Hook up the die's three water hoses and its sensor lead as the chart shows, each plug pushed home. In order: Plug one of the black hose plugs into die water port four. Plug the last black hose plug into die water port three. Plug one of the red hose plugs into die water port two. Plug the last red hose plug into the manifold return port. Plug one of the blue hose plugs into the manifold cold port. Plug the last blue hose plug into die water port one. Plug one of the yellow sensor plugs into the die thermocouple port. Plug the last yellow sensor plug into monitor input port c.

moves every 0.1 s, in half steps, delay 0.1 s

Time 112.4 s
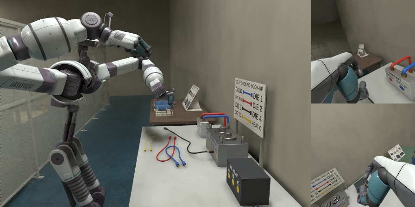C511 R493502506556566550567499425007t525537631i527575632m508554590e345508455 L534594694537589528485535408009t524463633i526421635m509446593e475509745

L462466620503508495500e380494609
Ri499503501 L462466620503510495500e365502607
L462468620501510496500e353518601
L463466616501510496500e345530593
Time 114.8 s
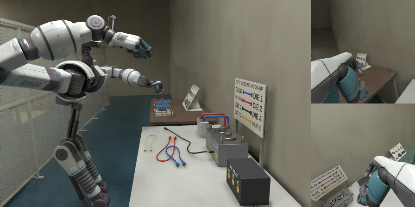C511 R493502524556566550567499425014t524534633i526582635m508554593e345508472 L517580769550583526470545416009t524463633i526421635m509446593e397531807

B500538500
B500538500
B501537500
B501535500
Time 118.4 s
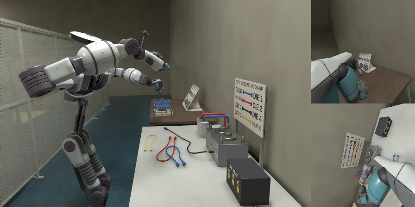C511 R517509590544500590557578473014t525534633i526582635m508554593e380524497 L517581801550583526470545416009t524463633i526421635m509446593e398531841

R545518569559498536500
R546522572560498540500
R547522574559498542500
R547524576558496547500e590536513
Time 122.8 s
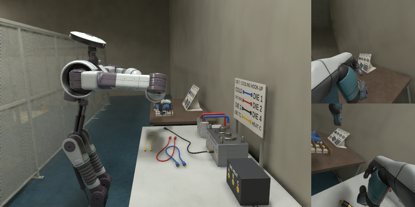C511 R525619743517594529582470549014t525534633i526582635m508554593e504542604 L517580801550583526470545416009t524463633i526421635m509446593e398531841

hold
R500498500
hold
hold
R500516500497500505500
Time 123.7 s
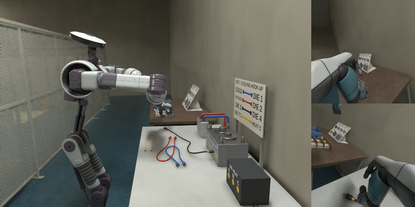C511 R525630743509596525584480550014t525534633i526582635m508554593e504544607 L517580801550583526470545416009t524463633i526421635m509446593e398531841

R504590501490500523500t500507498i501494498m500500498e500524529
R502572499491500521500t499502500i500498500m500500499e501516527
R502548499494500516500t500504499i501496499e500504523
R501530498495500512500t500496501i500501501m500500501e500502515
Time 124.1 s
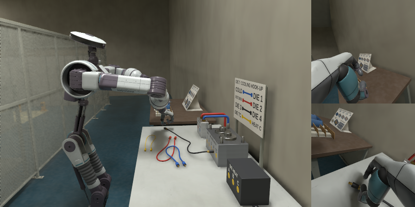C511 R525646743493598519586497551009t524538632i526579634m508554592e504548613 L517581801550583526470545416009t524463633i526421635m509446593e398531841

Rt500498500i500500501e500500508
Rt501505498i501493498m500500498
Rt500501500i500500501m500500501
Rt500500501m500500501
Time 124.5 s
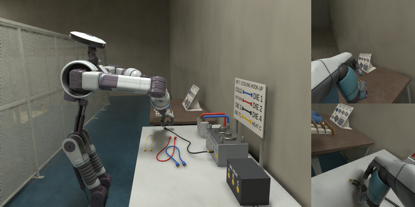C511 R525649743489598517586501551006t525539632i527576634m509554592e504548614 L517581801550583526470545416009t524463633i526421635m509446593e398531841

hold
R500502500
R499510502502502499500
R499522502
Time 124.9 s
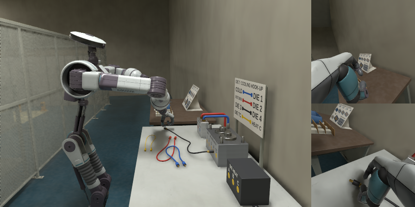C511 R525649743489598517586500551009t524537633i526579636m508554593e504548614 L517581801550583526470545416009t524463633i526421635m509446593e398531841

R499536502
R501538502e496526507
R500532500e496520507
R500520500e497512503
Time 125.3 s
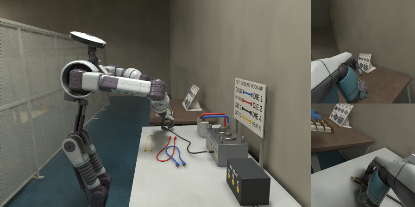C511 R525656743489598518587500550009t524537633i526579636m508554593e503554615 L517581801550583526470545416009t524463633i526421635m509446593e398531841

R499510498
hold
hold
Rt500502500i500497500
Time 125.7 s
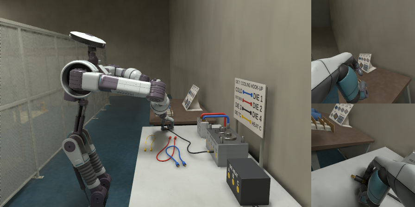C511 R525658743490598518587500550009t524537633i526579636m508554593e503555616 L517581801550583526470545416009t524463633i526421635m509446593e398531841

Rt500505500i500494500
hold
Ri501494500
Rt500502500i501494500
Rt500502500i501494500
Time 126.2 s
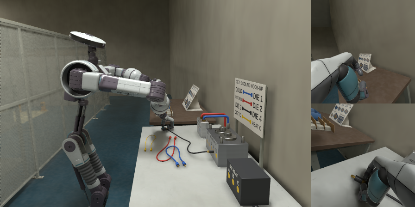C511 R525658743490598518587500550002t524541633i527574636m508554593e503555616 L517581801550583526470545416009t524463633i526421635m509446593e398531841

Rt500500499i500498499
Rt501510495i502490494m500500497
Rt503519489i504483487m500499496
Rt503525486i505477484
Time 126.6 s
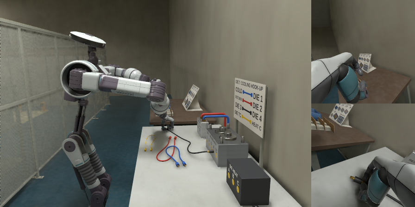C511 R525658743490598518587500550000t524542633i527570636m509554593e503555616 L517581801550583526470545416009t524463633i526421635m509446593e398531841

Rm500500496
Ri505478486m500500496
Rm500500496
Ri505478486m500500496
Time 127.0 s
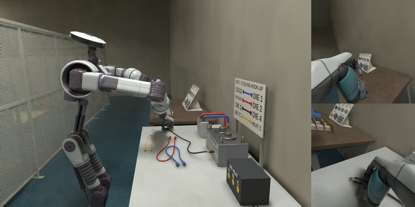C511 R525658743490598518587500550000t523544632i528568634m509554587e503555616 L517581801550583526470545416009t524463633i526421635m509446593e398531841

Rt504524487m500500496
R500492500
R500472500i505477485m500500496
R502448493500504500500t505525486m500501497e507464488
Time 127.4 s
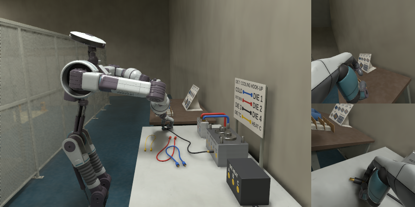C511 R524658743490598518587500550000t523544633i528568635m509554583e503555615 L517581801550583526470545416009t524463633i526421635m509446593e398531841

R507430471499512498500e506454469
R510432445500522500500m500502498e503458448
R515448417500532500500e498474430
R519472400500540500500e494490425
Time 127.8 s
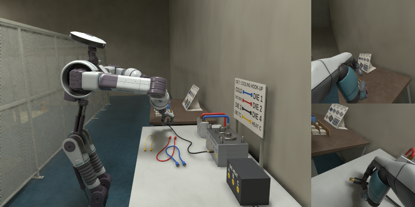C511 R526645738492598519590499543000t523544633i528567635m509555579e504548609 L517580802550583526470544416009t524463633i526421635m509446593e398531841

R521486393498544501500e491500426
R523488394498544501500e487500429
R522490395498544501500e486500433
R520494395498544501500e485502436
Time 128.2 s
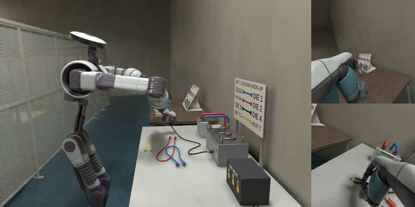C511 R530641720497598521598499519000t523544633i528567635m509556578e502546593 L517580801550583526470545416009t524463633i526421635m509446593e398531841

R522494395498544501500e483500438
R523492392498544501500e482498441
R521494393498544501500e481498443
R521494393498544501500e481500445
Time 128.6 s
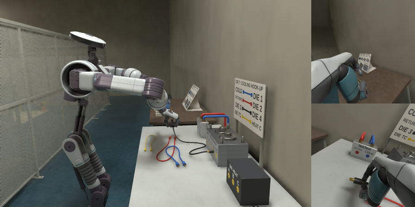C511 R534639698503598521599499488000t523544633i528567635m509556578e498547580 L517580801550583526470545416009t524463633i526421635m509446593e398531841

R522494395498544501500e480498447
R522498395498544501500e478502450
R523498394498544501500e477502452
R523502392498544501500e477504454
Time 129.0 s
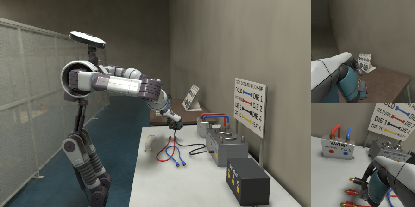C511 R539637674510598520589500455000t523544633i528567635m509556578e494547568 L517580801550583526470545416009t524463633i526421635m509446593e398531841

R521508393498546501500e478506456
R522508395498546501500e479508460
R523506394498544501500e477506461
R523508394498544501500e478506463
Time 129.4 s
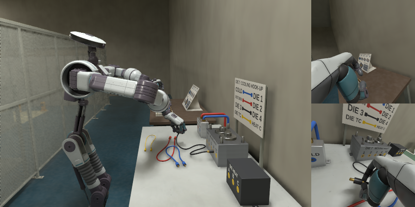C511 R544638652515598516571500430000t523544633i528567635m509556578e489548558 L517580801550583526470545416009t524463633i526421635m509446593e398531841

R523508394498544501500e476506465
R522508395498544501500e477506467
R522506395498544501500e477506469
R523508394498546501500e480508472
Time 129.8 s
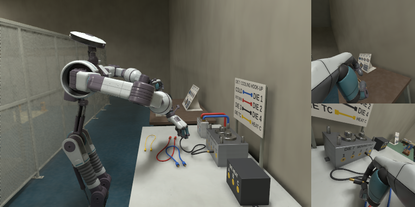C511 R549639630519598510546500411000t523544633i528567635m509556578e484549550 L517580801550583526470545416009t524463633i526421635m509446593e398531841

R526510398498546501500e482508478
R528514405498546501500e488510487
R534516425498546501500e499514504
R534524448498542501500e511522518
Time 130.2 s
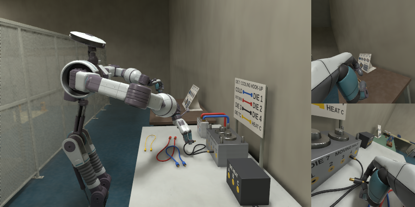C511 R553641612521598505520500402000t523544633i528567635m509556578e480550545 L517580801550583526470545416009t524463633i526421635m509446593e398531841

R531522475498530501500e515520527
R523518494498520501500e515516527
R516510504499512498500e512510522
R507510502
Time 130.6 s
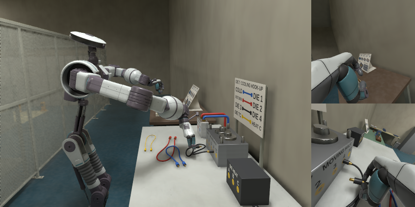C511 R560645602521598499493500400000t523544633i528567635m509556578e482554549 L517580801550583526470545416009t524463633i526421635m509446593e398531841

R502506499500502500500
hold
hold
hold
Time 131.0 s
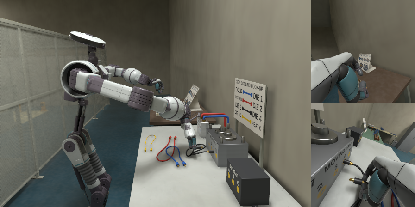C511 R561646602521598498490500401000t523544633i528567635m509556578e483555551 L517580801550583526470545416009t524463633i526421635m509446593e398531841

R510500499499506498500
R520500499499512498500
R532500498500514500500
R540500495500512500500
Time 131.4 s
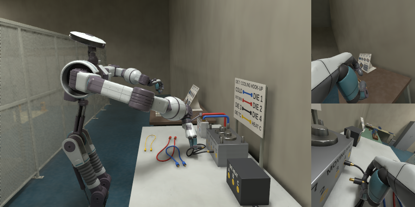C511 R564646602521598497484500401000t523544633i528567635m509556578e484556553 L517580801550583526470545416009t524463633i526421635m509446593e398531841

R541500497500508500500
R532500498
R519498501e510494514
hold
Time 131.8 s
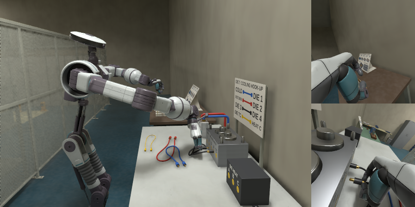C511 R571647601520598496480500402000t523544633i528567635m509556578e487557558 L517581801550583526470545416009t524463633i526421635m509446593e398531841

hold
hold
hold
hold
R499500498
